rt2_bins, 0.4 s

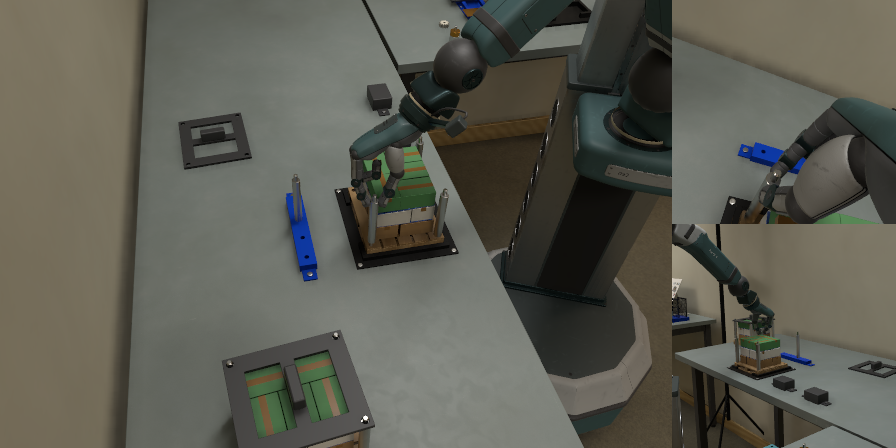R 398 -441 129, 32 6 -94, 19 -98 0, 3, tips 15 33 124, 16 57 125, 7 45 63. Base. Camera 1054 -329 769, -67 -18 -72, -25 97 -1

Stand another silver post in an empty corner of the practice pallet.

0 128 128 124 128 128 128 255 128 128 128 128 128 128 128 128 128 128 128 128
